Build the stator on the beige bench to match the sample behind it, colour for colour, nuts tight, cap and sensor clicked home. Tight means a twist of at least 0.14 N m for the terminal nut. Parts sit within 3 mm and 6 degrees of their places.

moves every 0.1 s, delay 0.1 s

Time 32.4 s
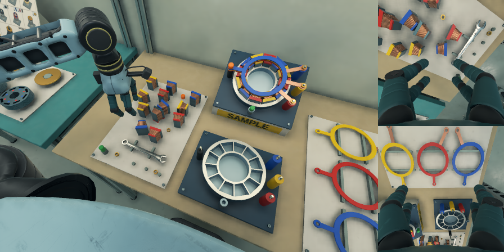C556 R616577285500600501463501407112t519434631i519566631m481566631r481434631e626534211 L457602339499600500508500400043t519529631i519471631m481471631r481529631e392550298

L501521499
L501527499
L501531499501499500500
L501534499
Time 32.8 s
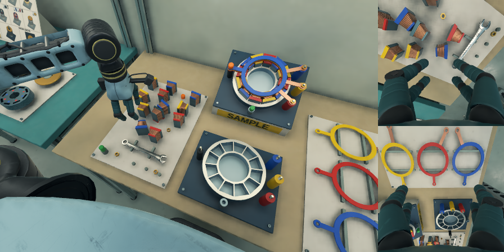C556 R616577286500600501463501407112t519434631i519566631m481566631r481434631e626534211 L457610339499600500508500400043t519529631i519471631m481471631r481529631e393551298

L500533499
L500532498
L499528498
L500525498
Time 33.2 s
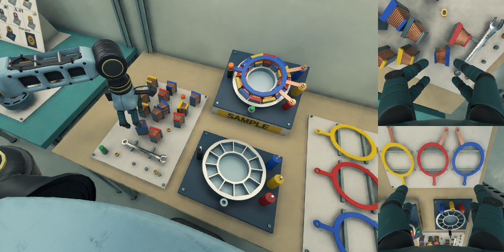C556 R616577285500600501463501407112t519434631i519566631m481566631r481434631e626534211 L458620339499600500509501400043t519529631i519471631m481471631r481529631e393553299

L499522498
L499520498
L499517499
L499513499
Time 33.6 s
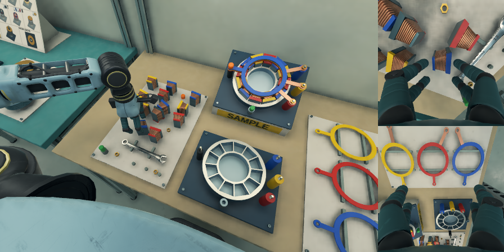C556 R616577285500600501463501407112t519434631i519566631m481566631r481434631e626534211 L457626339499600501509501400043t519529631i519471631m481471631r481529631e394554299

hold
hold
hold
hold
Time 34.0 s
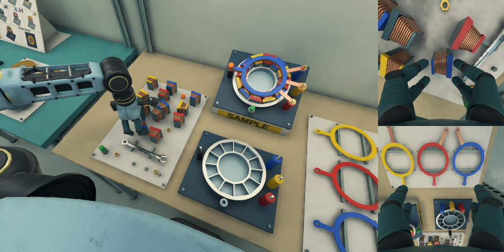C556 R616577285500600501463501407112t519434631i519566631m481566631r481434631e626534211 L457628339499600501509501400043t519529631i519471631m481471631r481529631e394555299

Lt500495500i500505500m500505500r500494500
hold
Lt500495500
Lt500495500i500505500m500505500r500494500
Lt500499500i500505500m500505500r500494500
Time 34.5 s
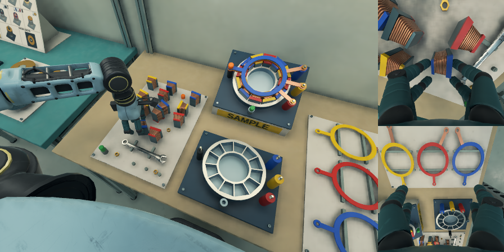C556 R616577285500600501463501407112t519434631i519566631m481566631r481434631e626534211 L457628339499600501509501400033t519524631i519475631m481476631r481523631e394555299

Li500505500m500505500r500494500
Li500499500m500505500r500494500
Li500499500m500505500r500494500
Lm500505500r500494500
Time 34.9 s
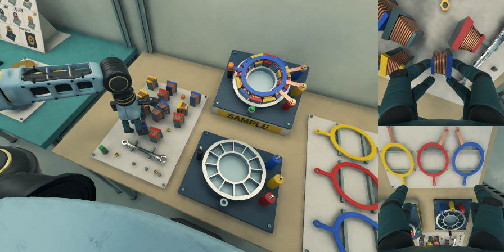C556 R616577285500600501463501407112t519434631i519566631m481566631r481434631e626534211 L457628339499600501509501400032t519524631i519476631m481482631r481516631e394555299

Lm500505500r500494500
Lm500505500r500494500
Lm500505500r500494500
Lm500505500r500494500
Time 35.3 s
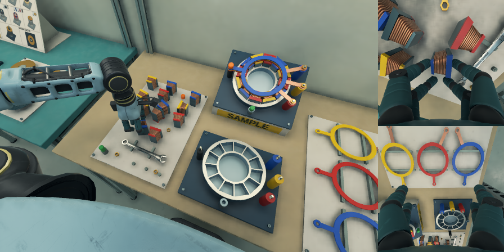C556 R616577286500600501463501407112t519434631i519566631m481566631r481434631e626534211 L457628339499600501509501400032t519524631i519476631m481487631r481510631e394555299

Lm500505500r500494500
Lm500505500
Lm500505500
L500498499m500505500
L500495499t500490497i500515495m500513493r500485492
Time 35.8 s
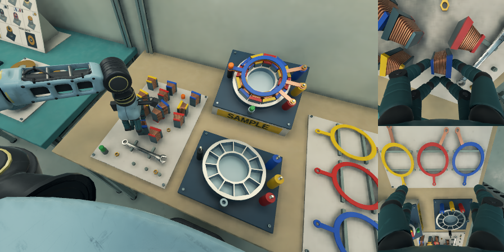C556 R616577286500600501463501407112t519434631i519566631m481566631r481434631e626534211 L457628339499600501509501400032t519524631i519476631m481492632r481506632e394555299

L500492499t500480493i500529488m500526484r500472482
L500489499t500473488i500539479m500534473r500463471
L500486500
L500485499m500534474
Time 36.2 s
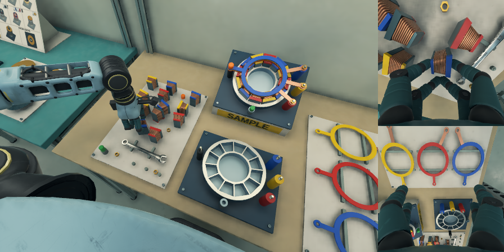C556 R616577285500600501463501407112t519434631i519566631m481566631r481434631e626534211 L457627338499600501509501400027t519521630i519479631m481494630r481504631e394554299

L500486499
L500489499i500538479m500533475
L500492499
hold
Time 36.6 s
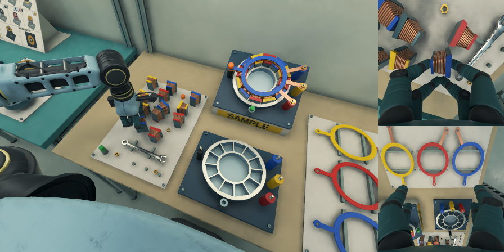C556 R616577285500600501463501407112t519434631i519566631m481566631r481434631e626534211 L457623339499600501509501400026t519521630i519479631m481494630r481504631e393554299

hold
hold
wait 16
L500493499
L500486499
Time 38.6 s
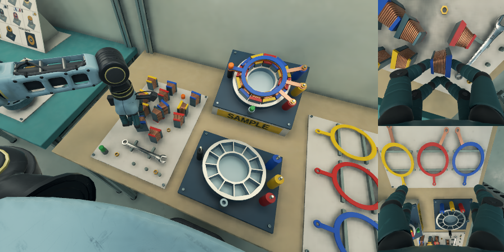C556 R616577285500600501463501407112t519434631i519566631m481566631r481434631e626534211 L457622339499600501509501400026t519521630i519479631m481494630r481504631e393553299

L500477498
L501471497
L507467493500502500500
L515467488500505500500
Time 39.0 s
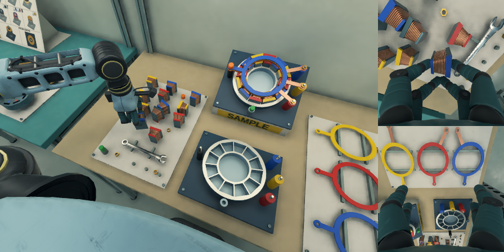C556 R616577285500600501463501407112t519434631i519566631m481566631r481434631e626534211 L458616338499600501509501400026t519521630i519479631m481494630r481504631e393552298

L524470482500509500500
L531475478500512500500e514500519
L536484474500516501500e519502524
L540491470500519501500
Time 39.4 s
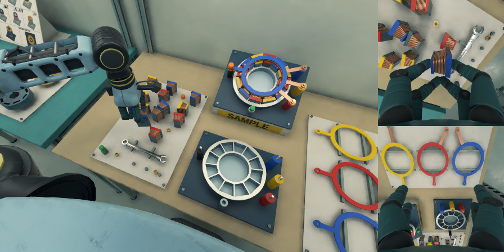C556 R616577285500600501463501407112t519434631i519566631m481566631r481434631e626534211 L465607333499600501499501400026t519521630i519479631m481494630r481504631e396552303

L542495468500521501500
L543497466500522501500
L544498467500522500500
L544499467500521500500
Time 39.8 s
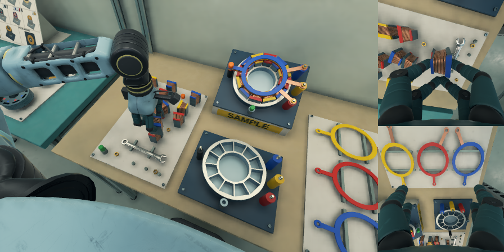C556 R616577285500600501463501407112t519434631i519566631m481566631r481434631e626534211 L478605324497600502477501403026t519521630i519479631m481494630r481504631e405554312

L545499467500521500500
L546499467501522500500
L547499467501522500500e555505528
L547498466501522500500
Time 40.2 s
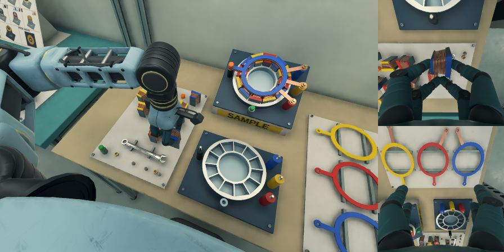C556 R616577285500600501463501407112t519434631i519566631m481566631r481434631e626534211 L492605314497600503455502411026t519521630i519479631m481494630r481504631e420557322

L547498466501521500500
L546497465500521500500
L545497466500522500500
L543498468500521500500
